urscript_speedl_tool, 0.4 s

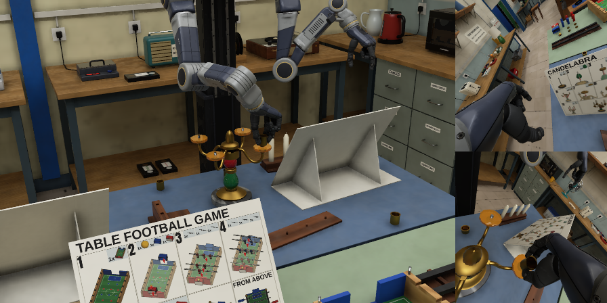R 93 576 1461, 0 100 0, 70 0 72, 21, tips 15 27 124, 24 63 125, 6 62 125, -10 40 65, -21 40 59. L 473 444 1829, 0 100 0, -77 0 63, 43, tips 15 -7 124, 15 -87 126, 6 -44 74, -10 -40 66, -21 -39 60. Base. Camera 811, -1 39 92, 100 3 0

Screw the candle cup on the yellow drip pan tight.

speedl(in_tool([0.000, -0.001, 0.000, 0.00, 0.00, 0.37]), a=5) # right
rq_move(241) # right
set_thumb([0.003, 0.012, -0.006]) # right
set_index([0.000, -0.005, -0.002]) # right
set_middle([-0.001, -0.006, -0.001]) # right
set_ring([0.000, 0.000, -0.006]) # right
set_little([0.002, 0.000, -0.005]) # right
speedl(in_tool([0.000, 0.000, 0.000, 0.00, 0.00, 0.00]), a=5) # left
rq_move(141) # left
set_thumb([0.000, 0.000, 0.000]) # left
set_index([0.000, 0.000, 0.000]) # left
set_middle([0.000, 0.000, 0.000]) # left
set_ring([0.000, 0.000, 0.000]) # left
set_little([0.000, 0.000, 0.000]) # left
set_base([0.000, 0.000, 0.000])
